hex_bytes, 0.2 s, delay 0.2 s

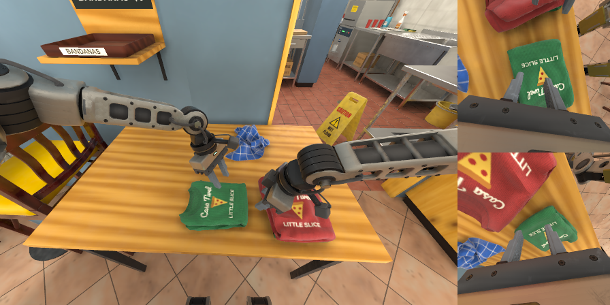R 99 405 216, -30 94 18, -49 1 -87, 42. L -24 403 285, 31 94 -16, -48 1 -88, 40. Base. Head 0 45. Camera 526, 0 71 71, 100 0 0

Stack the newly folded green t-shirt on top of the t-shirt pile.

7E378D7F677E7EF656A417F78947E18AD7FA643A33800800800800800
